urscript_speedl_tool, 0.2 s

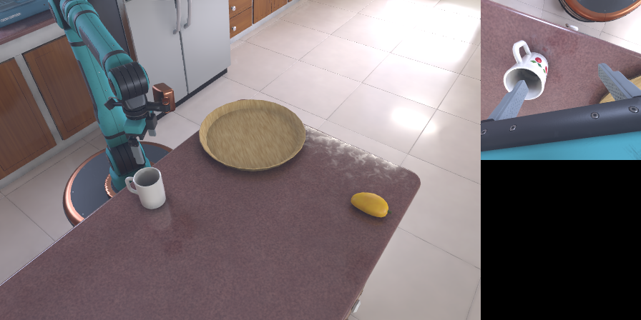R -290 748 813, 0 100 0, 13 0 99, 110. Camera 901, -1 71 71, 100 2 0

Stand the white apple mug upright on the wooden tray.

speedl(in_tool([-0.012, -0.075, 0.014, 0.00, 0.00, 0.00]), a=5)
rq_move(0)
